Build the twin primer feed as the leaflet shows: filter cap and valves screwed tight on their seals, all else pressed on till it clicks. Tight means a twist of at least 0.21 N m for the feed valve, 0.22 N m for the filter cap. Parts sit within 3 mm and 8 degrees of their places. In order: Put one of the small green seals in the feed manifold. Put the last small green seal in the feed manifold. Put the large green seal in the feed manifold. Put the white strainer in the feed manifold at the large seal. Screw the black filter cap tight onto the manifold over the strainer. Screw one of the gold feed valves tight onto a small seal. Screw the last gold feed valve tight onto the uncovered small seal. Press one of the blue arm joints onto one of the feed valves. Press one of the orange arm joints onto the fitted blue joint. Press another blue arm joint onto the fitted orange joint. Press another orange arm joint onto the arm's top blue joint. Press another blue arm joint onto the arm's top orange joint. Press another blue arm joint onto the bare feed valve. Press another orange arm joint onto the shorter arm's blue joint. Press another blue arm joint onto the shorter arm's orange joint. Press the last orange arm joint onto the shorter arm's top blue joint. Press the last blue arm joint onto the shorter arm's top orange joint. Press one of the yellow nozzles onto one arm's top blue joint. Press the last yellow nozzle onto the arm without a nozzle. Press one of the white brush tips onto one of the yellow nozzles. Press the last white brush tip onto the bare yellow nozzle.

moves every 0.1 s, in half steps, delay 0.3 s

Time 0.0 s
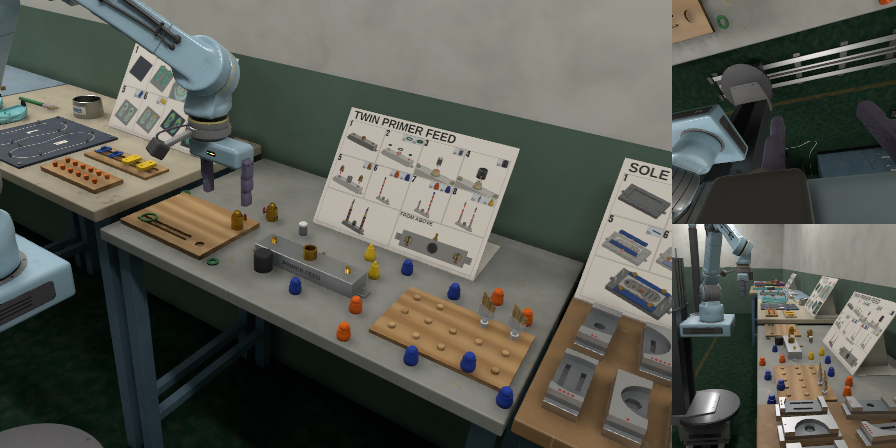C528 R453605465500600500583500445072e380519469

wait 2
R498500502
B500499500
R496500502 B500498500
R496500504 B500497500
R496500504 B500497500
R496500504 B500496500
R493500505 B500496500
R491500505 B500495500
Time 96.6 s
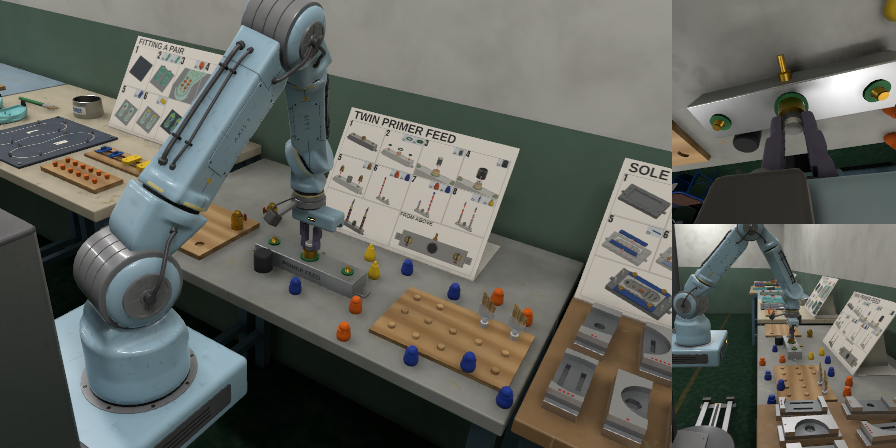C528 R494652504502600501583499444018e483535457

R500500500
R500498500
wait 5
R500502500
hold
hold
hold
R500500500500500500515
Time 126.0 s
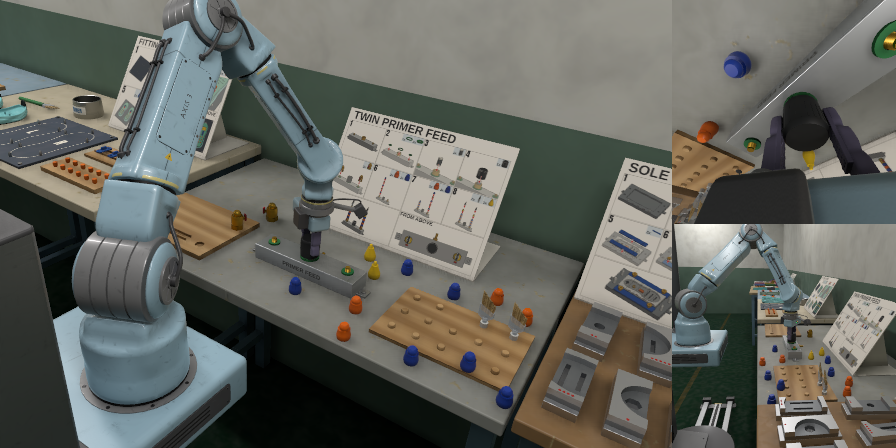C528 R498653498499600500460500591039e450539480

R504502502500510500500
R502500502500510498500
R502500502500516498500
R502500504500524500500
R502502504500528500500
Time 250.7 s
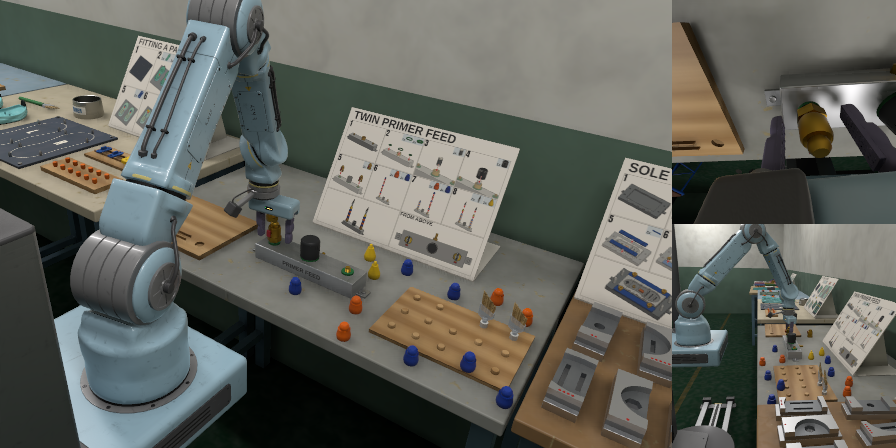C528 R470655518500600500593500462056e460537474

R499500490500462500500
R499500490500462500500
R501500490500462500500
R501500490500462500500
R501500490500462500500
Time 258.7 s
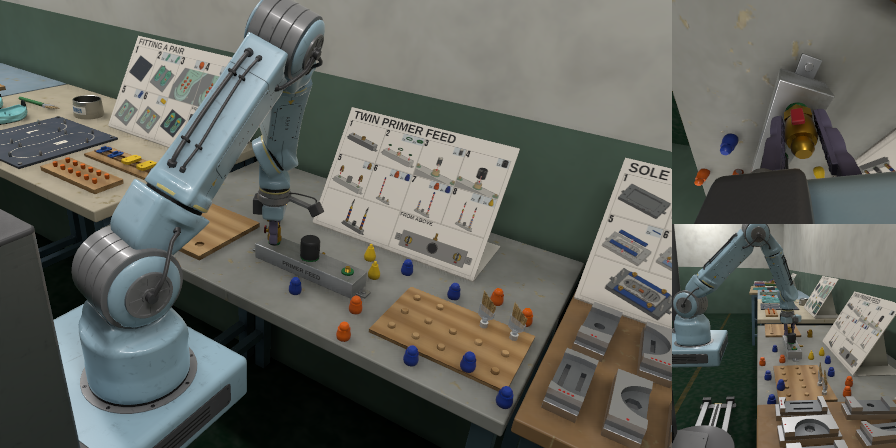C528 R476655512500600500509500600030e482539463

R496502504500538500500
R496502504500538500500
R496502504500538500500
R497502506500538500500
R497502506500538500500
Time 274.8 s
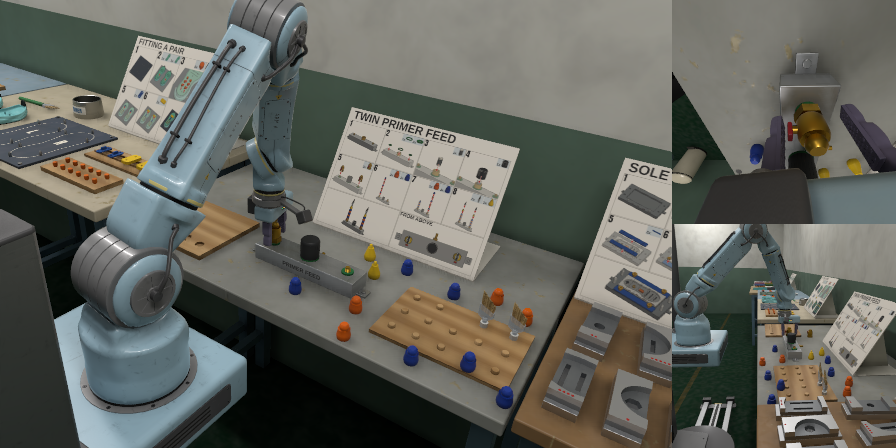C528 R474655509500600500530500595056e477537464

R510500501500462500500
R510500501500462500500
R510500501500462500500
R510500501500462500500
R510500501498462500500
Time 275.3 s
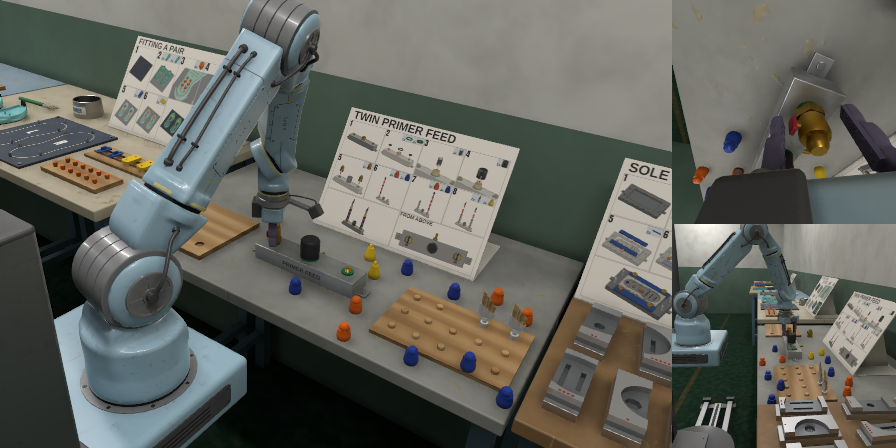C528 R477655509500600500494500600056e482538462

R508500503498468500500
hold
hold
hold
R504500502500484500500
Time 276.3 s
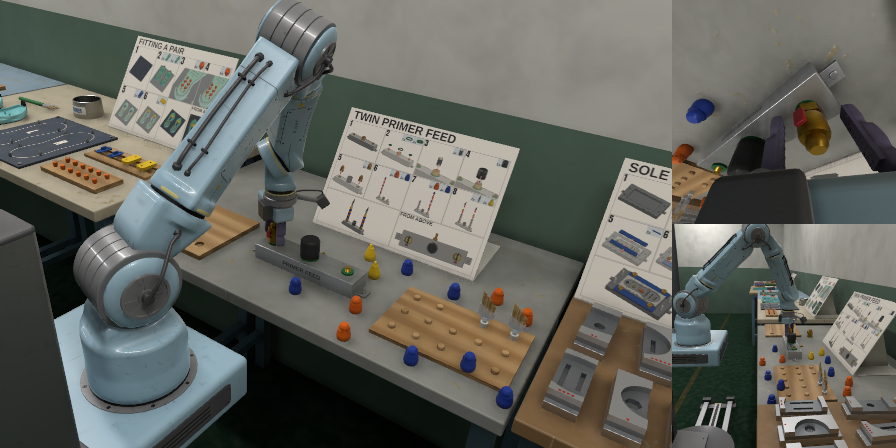C528 R480655510501600499449501586056e488541460

R499500512500466502500
R497500512500468502494
R497500510500472500500
R495500508500478500500
R495502506500486500500
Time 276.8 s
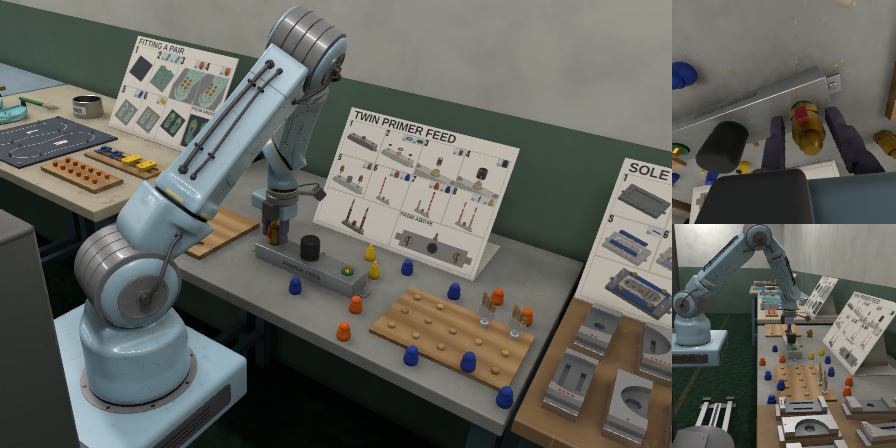C528 R481655512500600500425500566039e491543459

hold
R498500502
R498500502500502500503
R498500502500500500503
R498500500500500500496
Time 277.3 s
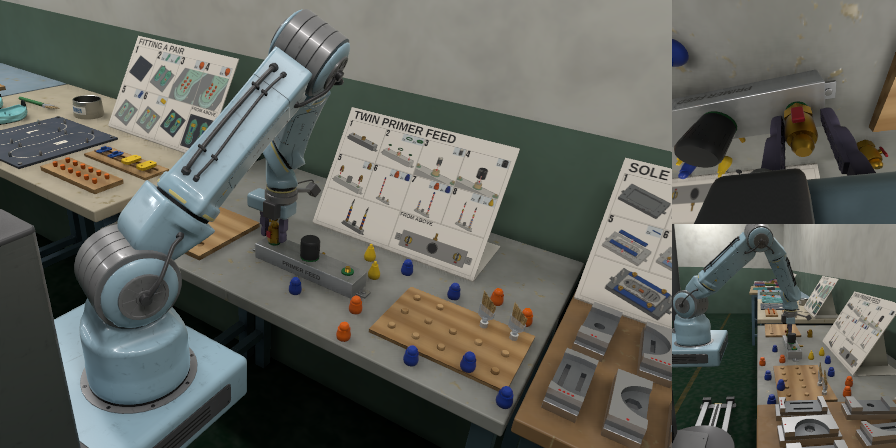C528 R480655514501600500416501555037e492544460

hold
hold
hold
R498500502500500500483
hold
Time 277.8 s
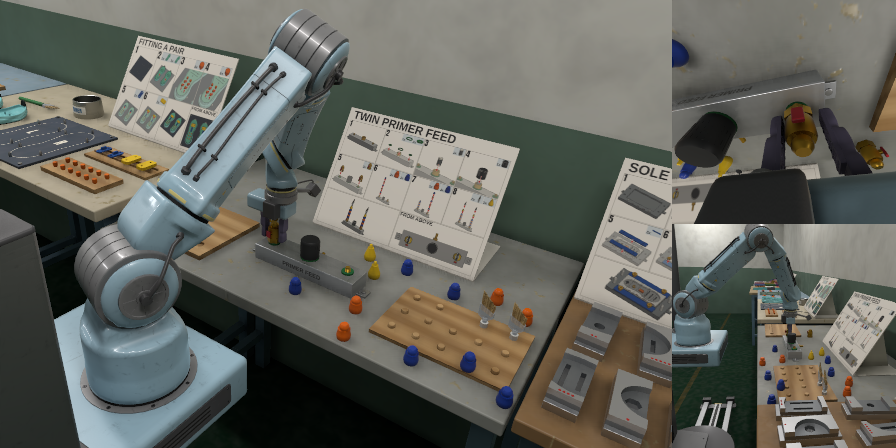C528 R480655514501600499416501555035e492544460

hold
hold
hold
hold
hold
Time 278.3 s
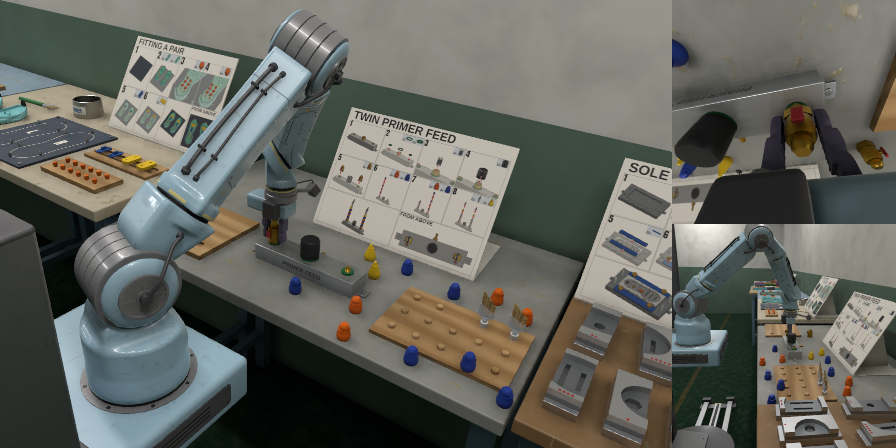C528 R480655514501600499416501555030e492544460

hold
R498500500500510500500
R496500498500524500500
R494502497502534500500
R494502497502540500500
R494504497500540500500
R494502497500540500500
R494502499500540500500
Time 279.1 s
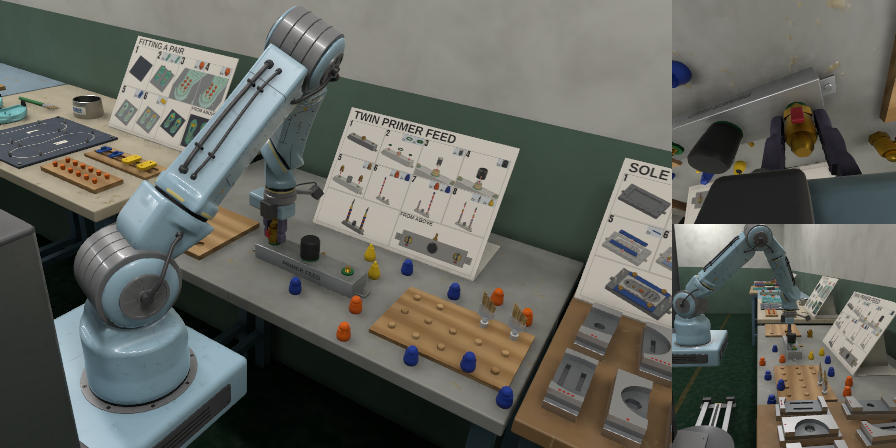C528 R479655513501600500428501569030e490543461

R494502499500538500500
R494502499500538500500
R492502499500540500500
R492502501500540500500
R492502501500540500500
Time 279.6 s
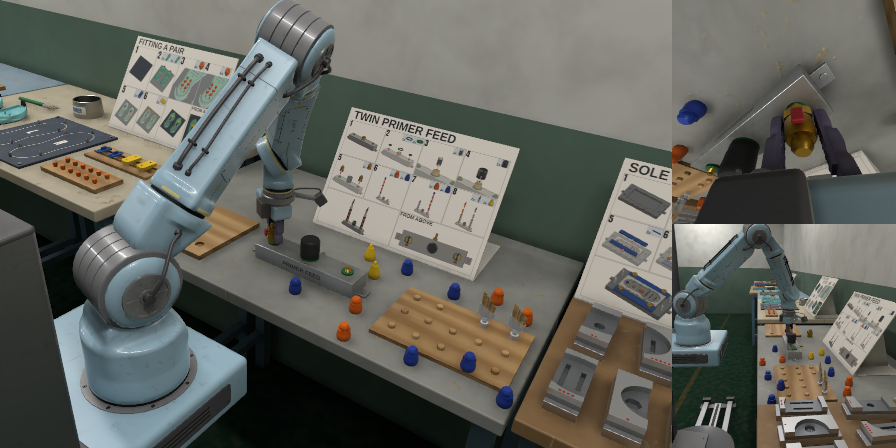C528 R478656512501600500457501591030e487541462

R492502501500540500500
R494502501502538500500
R494502503502538500500
R492502503500540500500
R492502503500540500500
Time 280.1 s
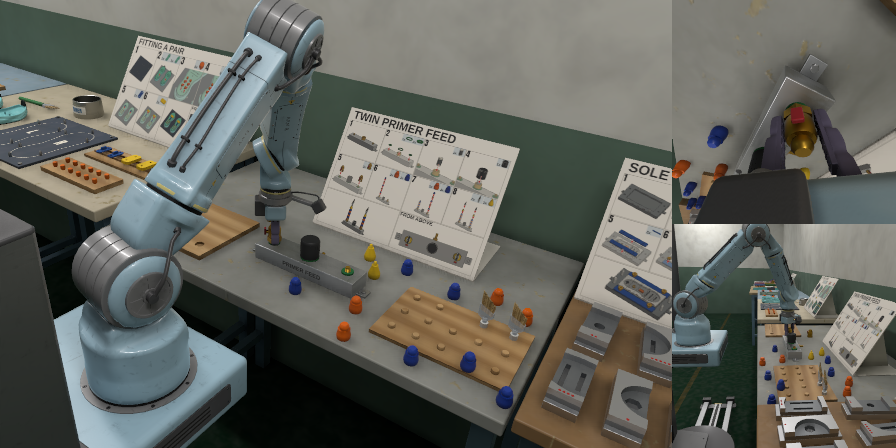C528 R477656512501600499493501600030e483539463

R493502505500538500500
R493502505502538500500
R493502505502540500500
R493502505502540500500
R493502507500538500500
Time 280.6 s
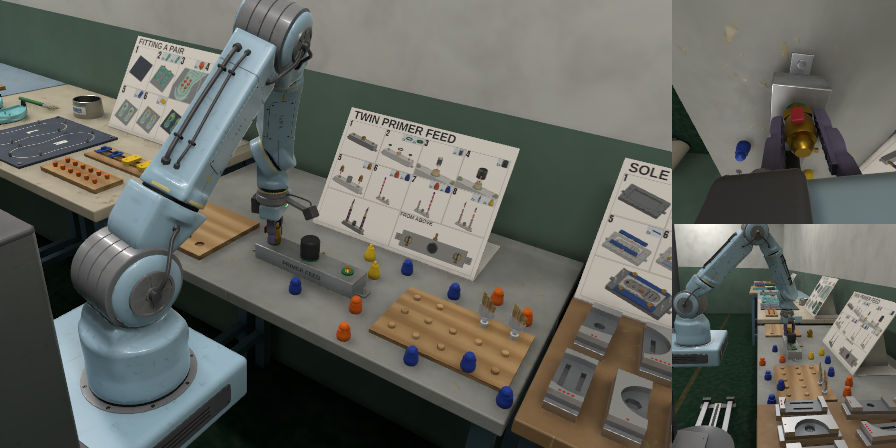C528 R476656512501600499529500596030e478538465

R493502507500538500500
R495502508502538500500
R495500508502538500500
R495502508502540500500
R495502508502540500500
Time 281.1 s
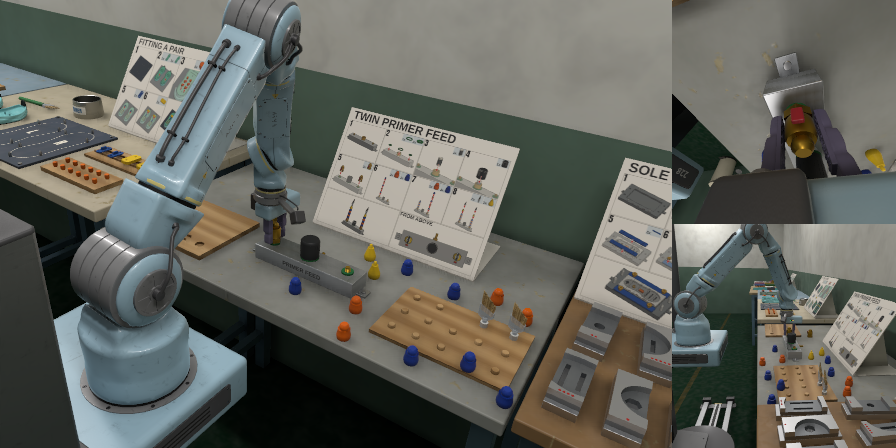C528 R474656513501600499564500577030e473537467

R495502508502538500500
R497502510502538500500
R497502510500540500500
R497502510500540500500
R499500510502538500500
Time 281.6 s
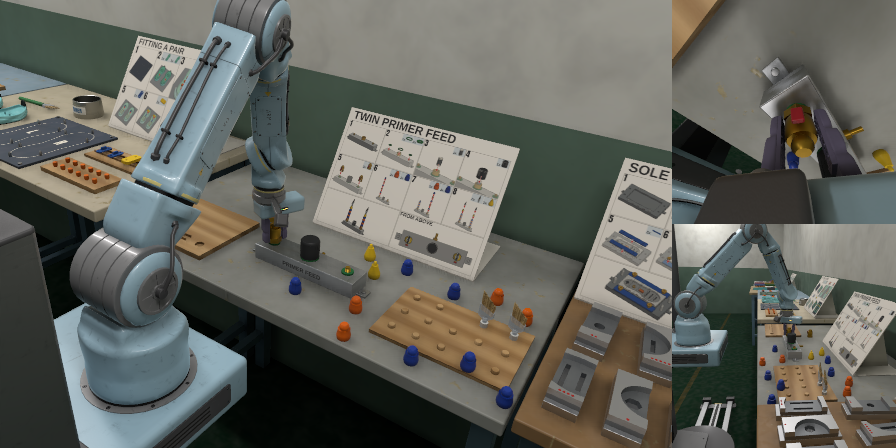C528 R473656513500600500586500552030e470537469

R499502510502538500500
R499502510502538500500
R499502510502540498500
R501502510502540498500
R501500510502538500500
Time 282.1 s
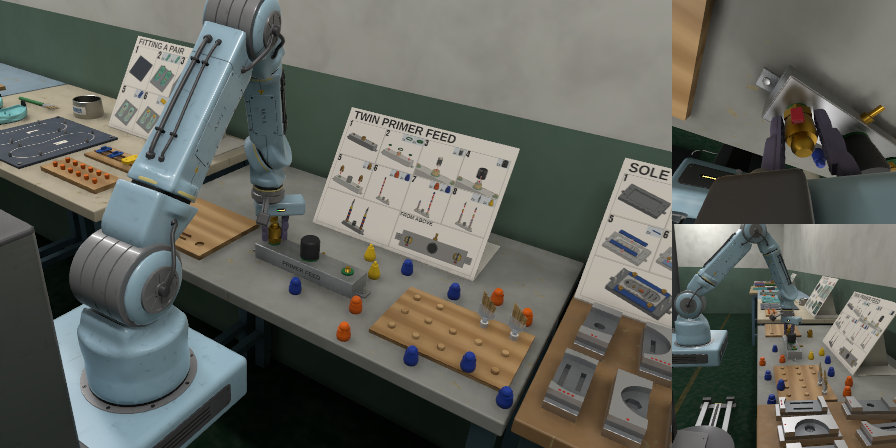C528 R473656515500600499598500518030e467536471

R501500510502538500500
R501502510500540500500
R503502508500538500500
R503502508502538500500
R503502508502540500500
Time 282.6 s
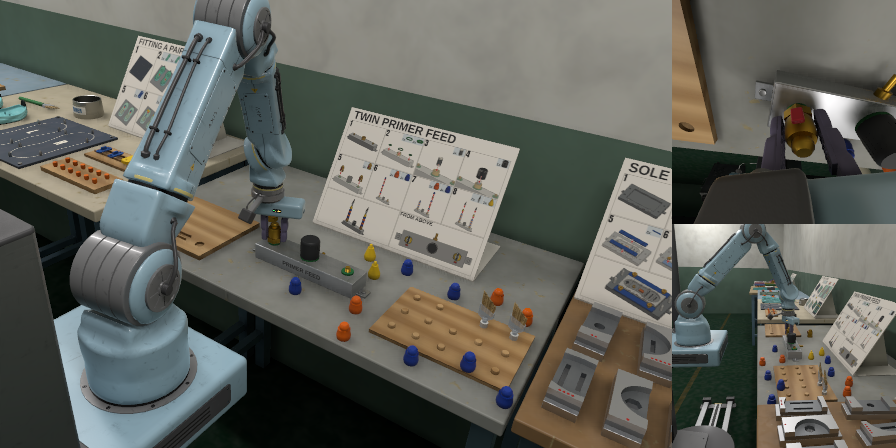C528 R473656516500600499597500477030e462537473

R503502508502540500500
R503502508502540500500
R505502509502538498500
R505502507500538498500
R505502507500540500500
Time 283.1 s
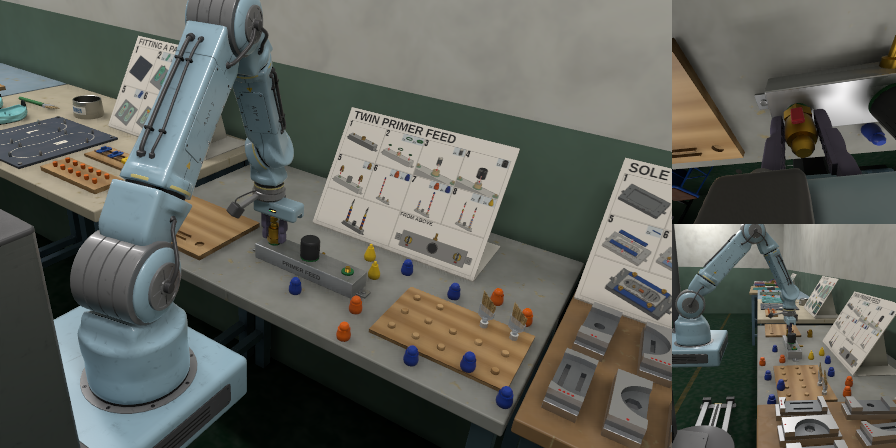C528 R473656517500600500585500447030e459537474

R505502507500540500500
R505502507502540500500
R505502507502540500500
R506502505502540500500
R506502505502538498500
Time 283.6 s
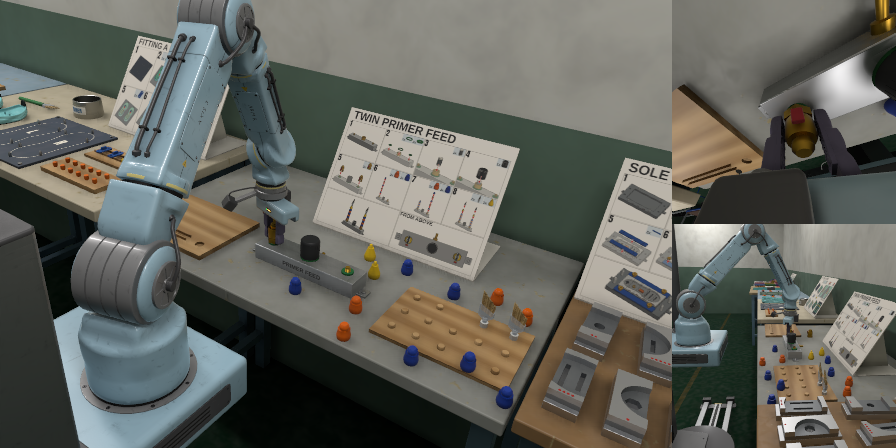C528 R474656519500600499558499418030e455538477

R506502505500538498500
R506502505500540500500
R506500503502540500500
R508500503502540500500
R506502503500540500500
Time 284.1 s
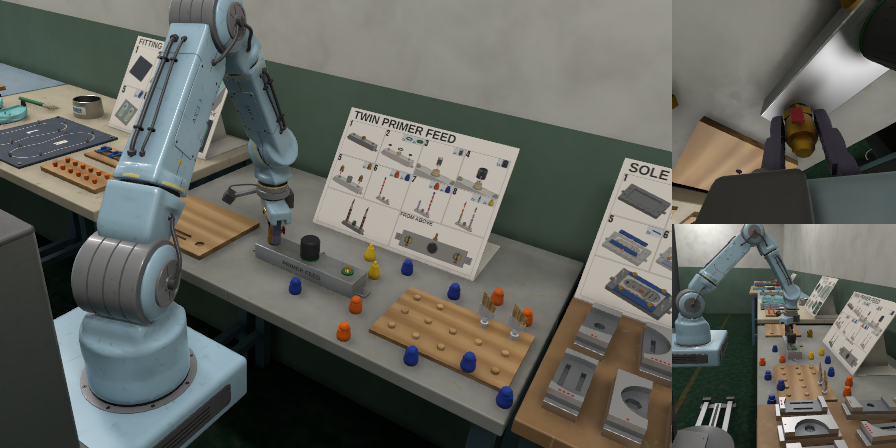C528 R475656519501600499525499403030e452538478

R506502503500538500500
R506502501500538500500
R506502501502540500500
R506502501502540498500
R506502501500540498500
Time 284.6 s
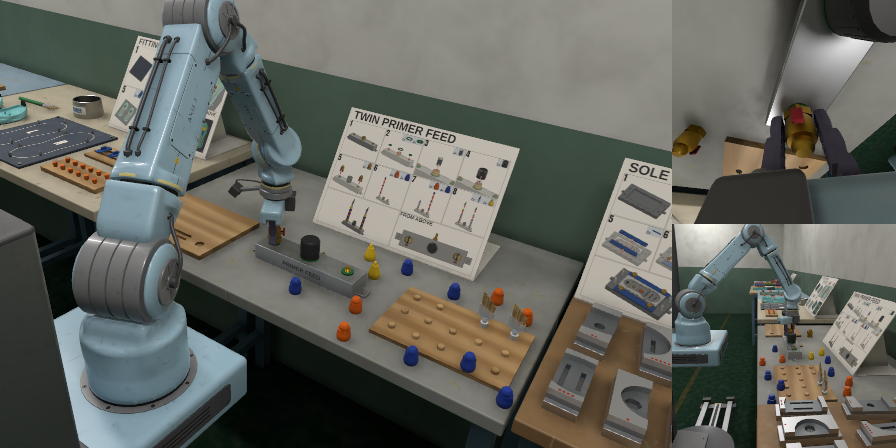C528 R477656519500600499492499400030e450539480

R506502499500538500500
R506502499502538500500
R506502499502540500500
R504502498500540500500
R504502498500540500500
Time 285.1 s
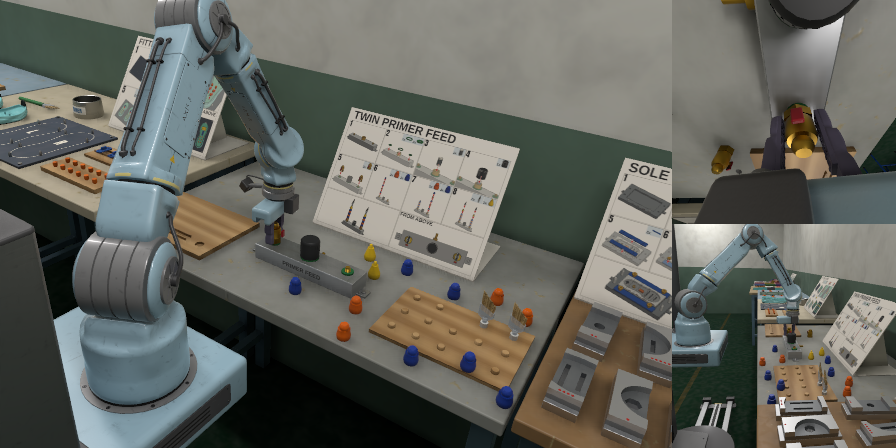C528 R478656519500600500454500411030e446540482

R504502498500538500500
R504502496500540500500
R504502496500540498500
R502502496500534498500
R502502498500524500500
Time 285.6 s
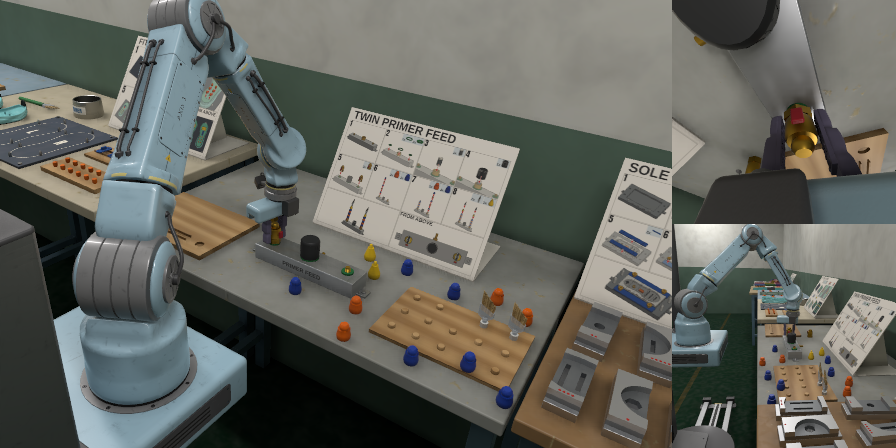C528 R479656518500600500425500434030e442541483

R502502498500516500500
R500502500502512500500
R500502500502512500500
R500502500500514500500
R500502498500520500500
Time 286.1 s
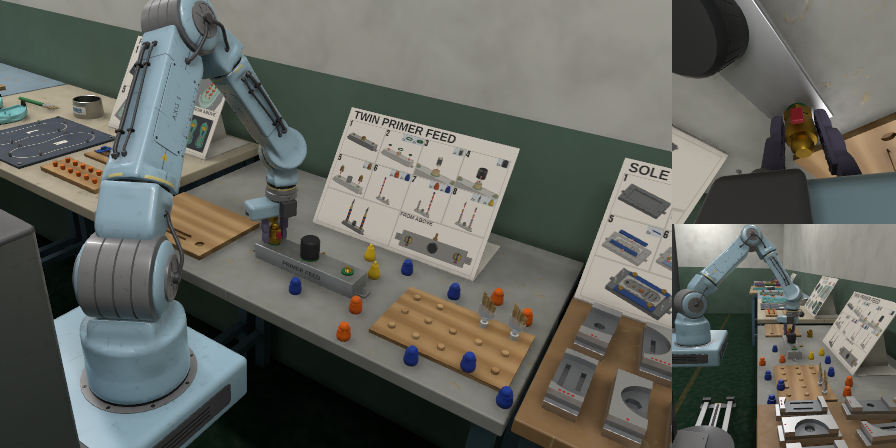C528 R480656518500600500413500451030e440542484

R502502496500530500500
R500502498500526500500
R500502498500514500500
R500502500
hold
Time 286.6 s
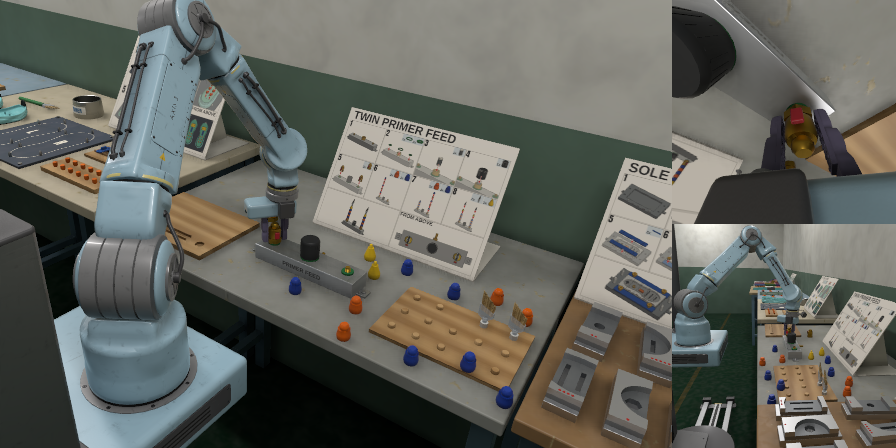C528 R480656517500600500405500468030e439543485

hold
R500502500500504500500
R500502500500512500500
R500502498500516500500
R500502498500518498500
R500502498500518498500
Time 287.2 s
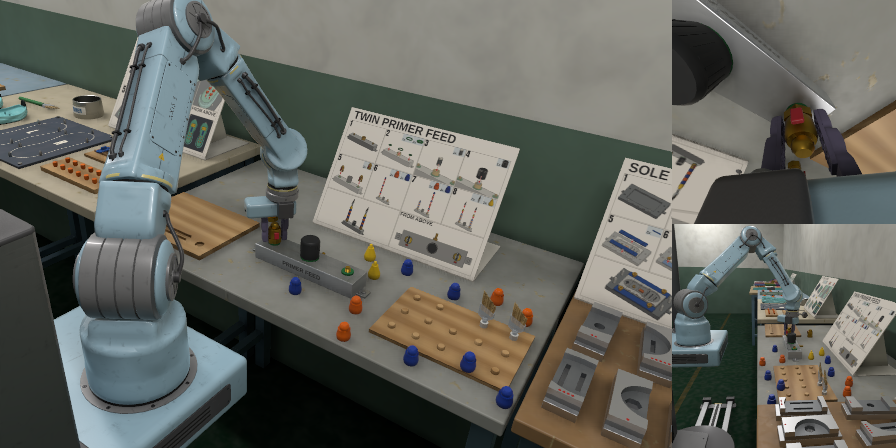C528 R480656517500600500404500473030e438543485

R500502498500518500500
R500502498500518500500
R500502498500518500500
R500502498500518500500
R500502498500518500500
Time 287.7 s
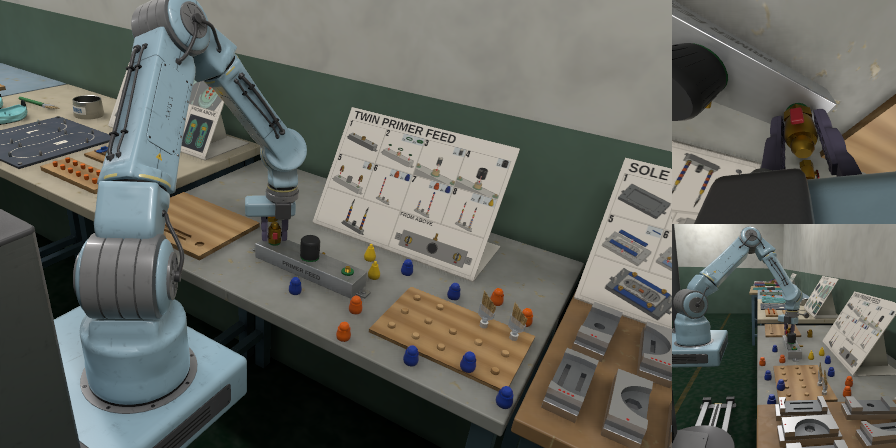C528 R480656516501600500401501488030e436544486

R498502498500518500500
R498502498500520500500
R498502498500518500500
R498502498500518500500
R498502498500518500500
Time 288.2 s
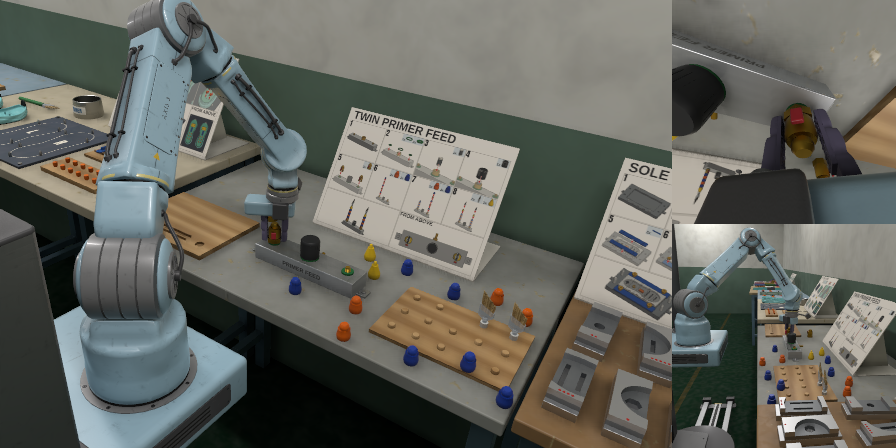C528 R480656516500600500400501505030e434544486

R498502498500518500500
R498502498500518500500
R498502498500518500500
R498502500500518500500
R498502500500518500500
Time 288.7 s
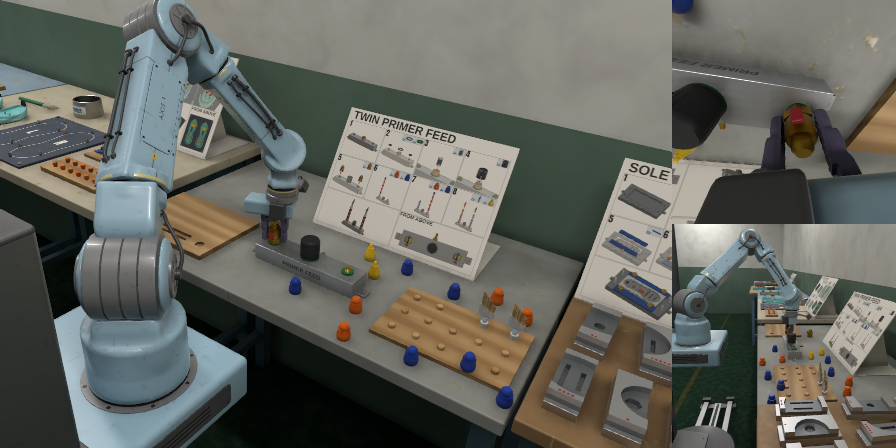C528 R480656515500600499402501522030e432545487

R498502500500518500500
R498502500500518500500
R498502500500518500500
R498502500500518500500
R498502500500518500500
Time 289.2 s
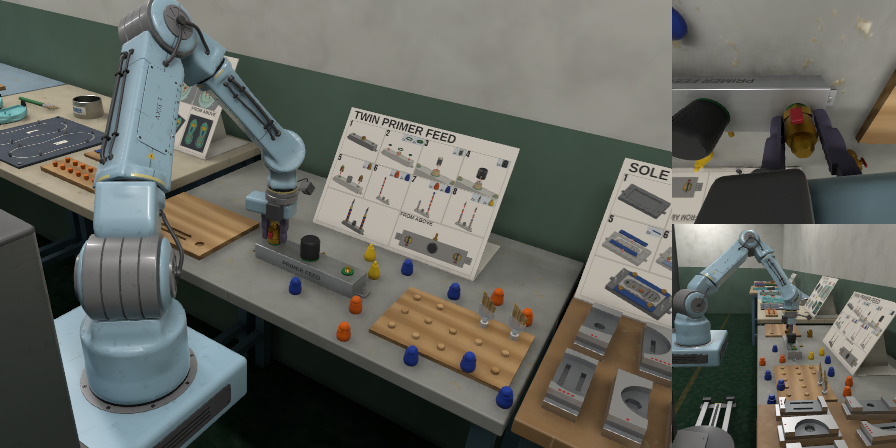C528 R480656514500600499408501538030e430547488

R498502500500518500500
R498502500500518500500
R496502500500520498500
R496502500500520498500
R496502500500518500500
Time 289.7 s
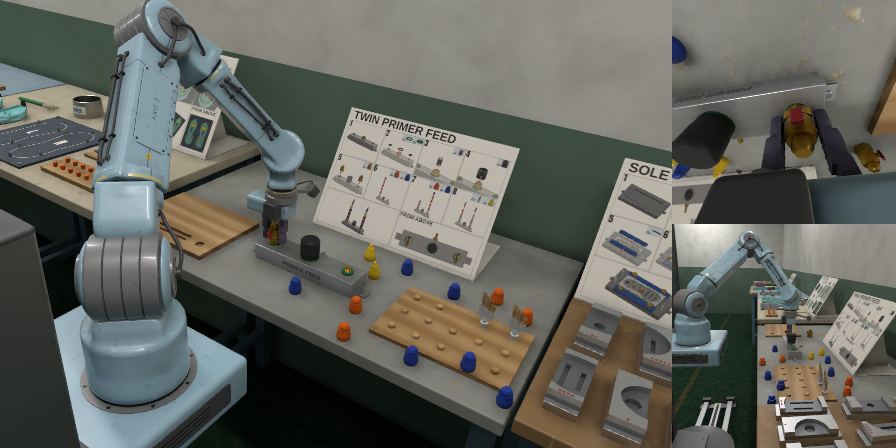C528 R480656514500600499416501555030e427548489

R496502500500516500500
R498502500500512500500
R498502500500508500500
R498502502500506500500
R498502500500506500500
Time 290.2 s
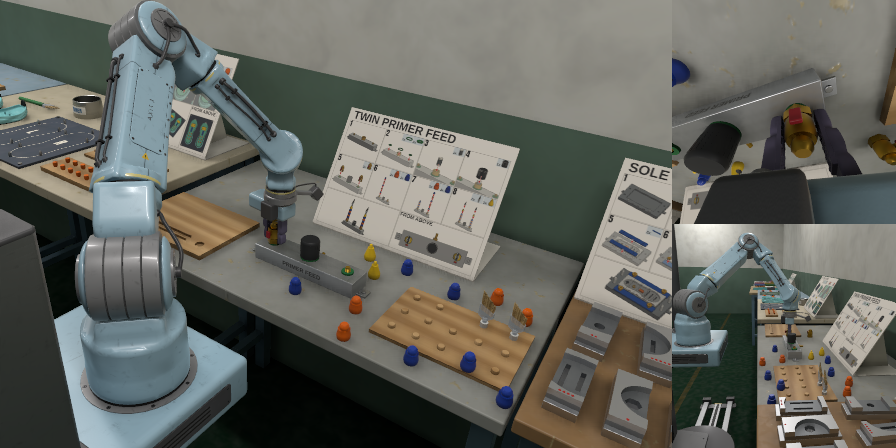C528 R480656513501600499425501566030e425549490

R496502500500506500500
R496502500500510500500
R496502500500514500500
R496502500500516500500
R496502500500518502500
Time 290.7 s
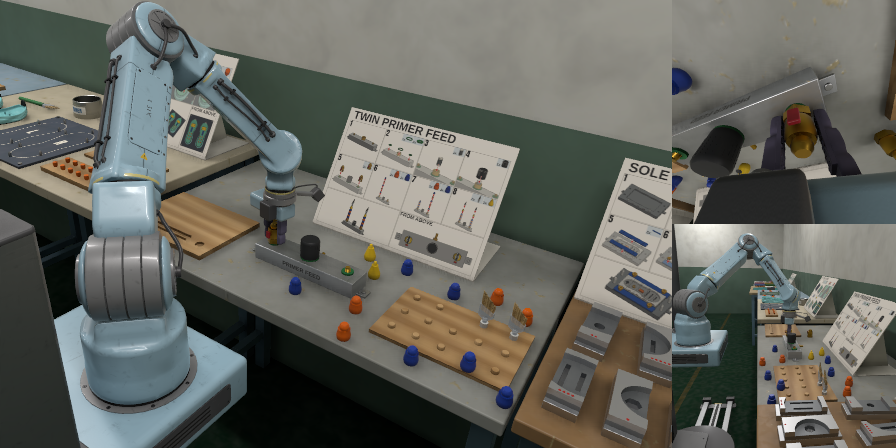C528 R479656513501600499430501571030e424550490

R496502500500518500500
R498502500500518500500
R496502500500518500500
R498502500500516500500
R498502500500516500500
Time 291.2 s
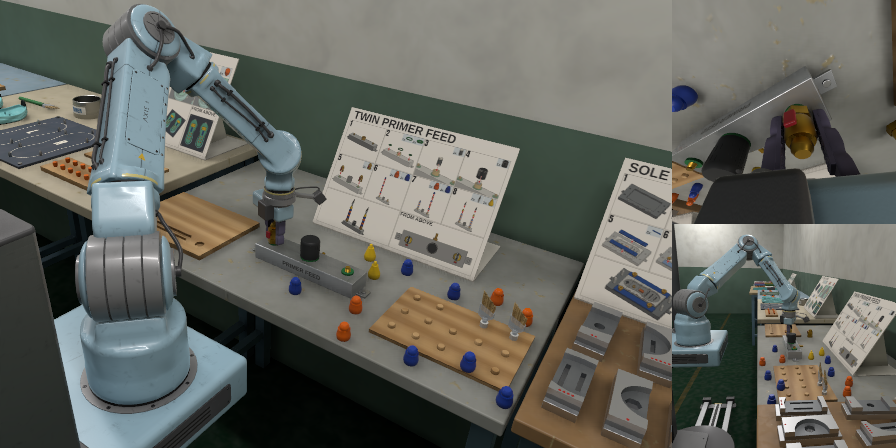C528 R479656513501600499443501582029e421551491

R498502500500518500500
R498500500500520500500
R500500500500496500500
hold
hold
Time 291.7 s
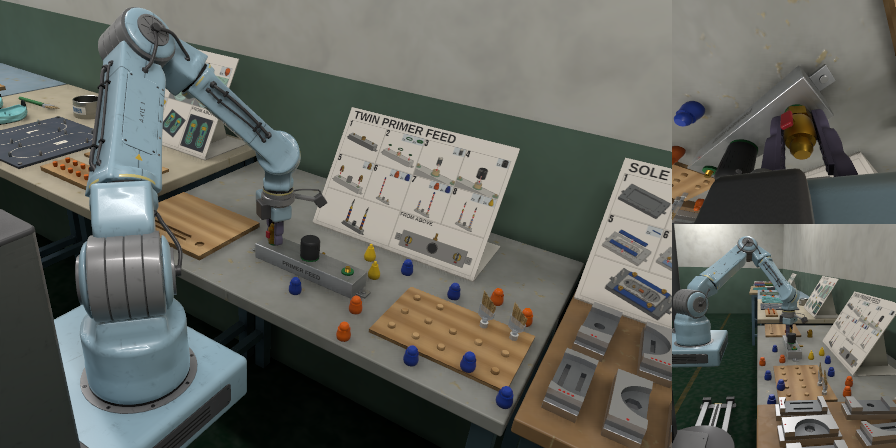C528 R478656513500600499455501589028e419552492

hold
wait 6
R500500500500502500500
R500500500500506500500
R500500500500510500500
R498500500500512500500
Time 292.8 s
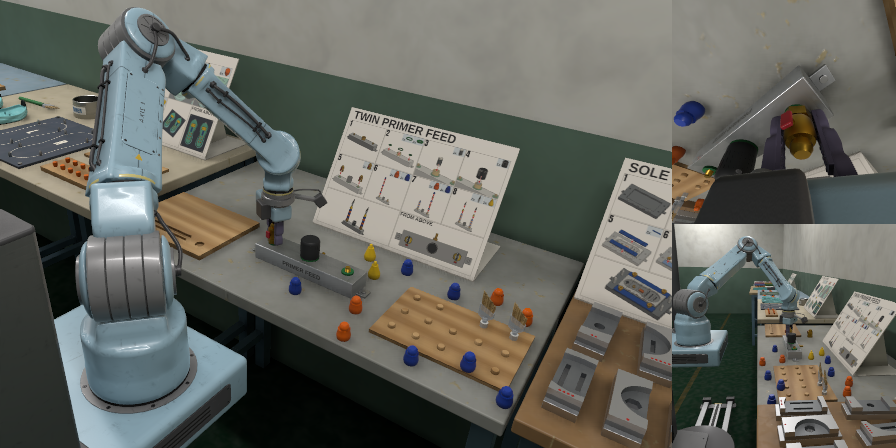C528 R478656513500600500454501589028e420552491

hold
hold
hold
hold
hold
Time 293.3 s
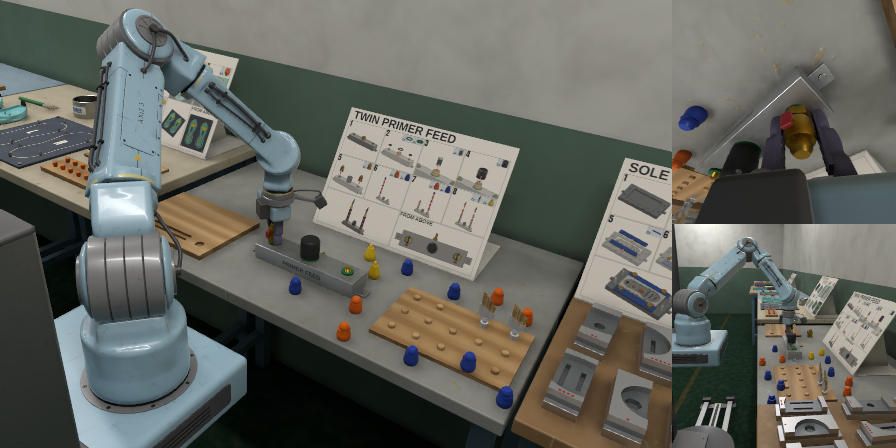C528 R478656513500600500459501591028e419553492

R500500500500506500500
R498500500500510500500
R498500500500510500500
R498500500500510500500
R498500500500508500500
R500500500500506500500
hold
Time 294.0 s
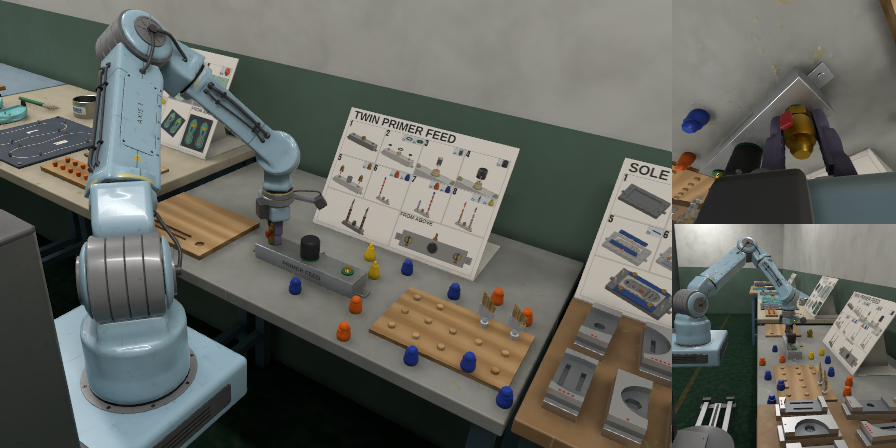C528 R478656512500600500463501593028e418553492

hold
hold
hold
hold
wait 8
R500500500500502500515
